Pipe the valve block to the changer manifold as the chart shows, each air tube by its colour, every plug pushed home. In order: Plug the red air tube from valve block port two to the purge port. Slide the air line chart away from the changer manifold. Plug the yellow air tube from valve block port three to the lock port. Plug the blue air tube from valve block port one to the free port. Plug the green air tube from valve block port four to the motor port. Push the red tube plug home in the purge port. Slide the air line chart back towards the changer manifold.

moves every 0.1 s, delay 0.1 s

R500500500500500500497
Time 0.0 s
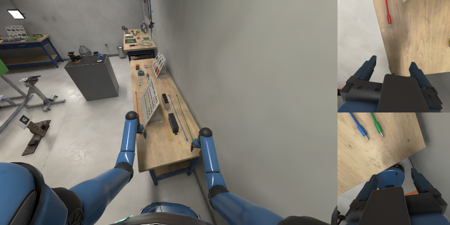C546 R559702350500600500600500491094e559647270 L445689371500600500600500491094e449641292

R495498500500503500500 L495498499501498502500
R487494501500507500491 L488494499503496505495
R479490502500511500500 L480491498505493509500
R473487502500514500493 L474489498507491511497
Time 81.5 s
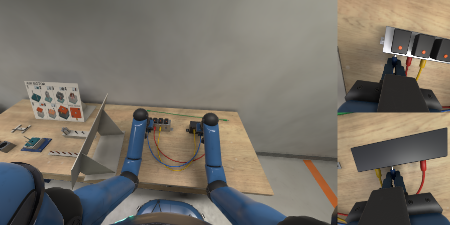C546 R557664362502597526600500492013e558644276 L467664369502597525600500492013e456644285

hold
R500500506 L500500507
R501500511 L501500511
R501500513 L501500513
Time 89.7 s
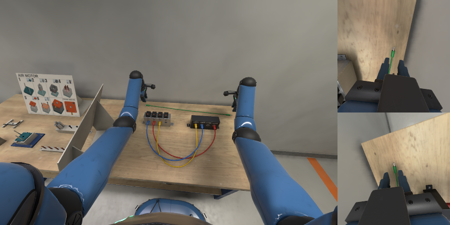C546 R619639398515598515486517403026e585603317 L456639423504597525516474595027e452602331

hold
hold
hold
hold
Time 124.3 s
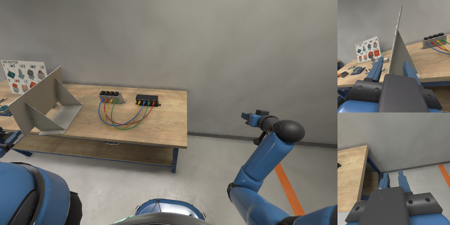C546 R605607355507557582600500491027e579643273 L299617339493500600586550506057e382618264

L498500537500500500473
L498500533
L498500525
L499500514
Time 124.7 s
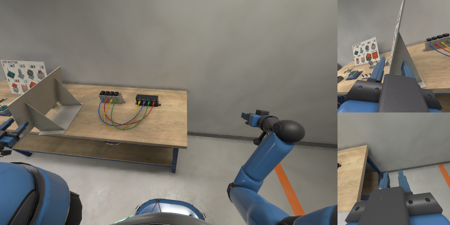C546 R605607355507557582600500491027e579643273 L298617353493500600586550506033e379611271

hold
L500500500
L500500500500500500470
L500500500
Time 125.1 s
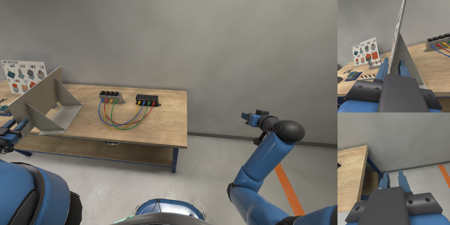C546 R605607355507557582600500491027e579643273 L298617355493500600586550506016e379611272

hold
hold
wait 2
L505501501500497499500
L512501502500495499500
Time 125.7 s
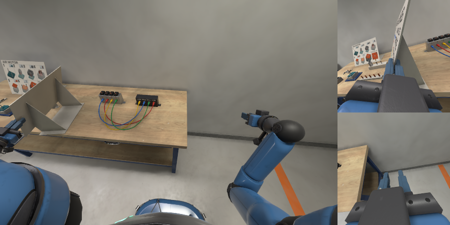C546 R605607355507557582600500491027e579643273 L298617355492500600586550507007e380613272

L520501503500493500500
L526500504500491500500
L533500505500490500500
L537500506501489500500
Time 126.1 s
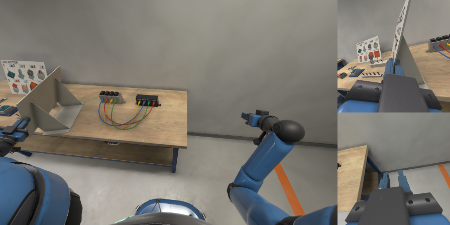C546 R605607355508557582600500491027e579643273 L308617356480501598585550517007e396630271

L540500507501489500500
L541500507501490500500
L540500507501490500500
L540500507501490500500
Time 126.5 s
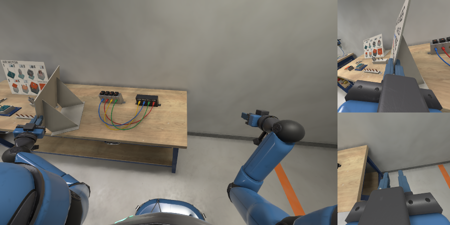C546 R605607355508557582600500491027e579643273 L324617359463501593581550531007e415642269

L540500507501491500500
L540500508501491500500
L541500508501491500500
L541500508501491500500
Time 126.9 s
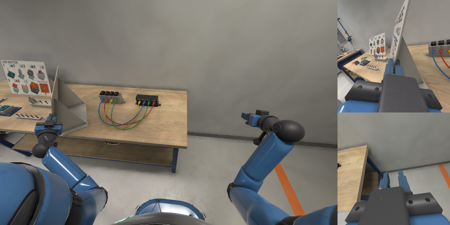C546 R605607355508557582600500491027e579643273 L341617362449501586575550544007e431648266

L541500509501491500500
L541500510501492500500
L541500510501492500500
L540500510501491501500
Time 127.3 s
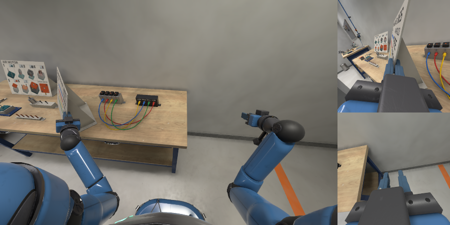C546 R605607355508557582600500491027e579643273 L359617366437501578568550554007e441650263

L540500510501492501500
L540500510501492500500
L539500510501492500500
L539500511501492500500
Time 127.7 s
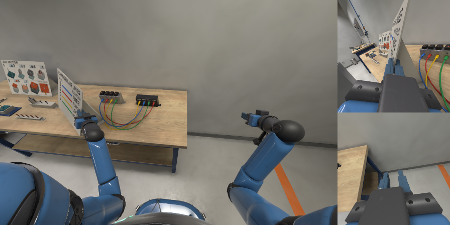C546 R605607355508557582600500491027e579643273 L376616370427501568559550563007e446650263

L540500511501492501500
L540500511501492501500
L539500512500493500500
L539500512500493500500
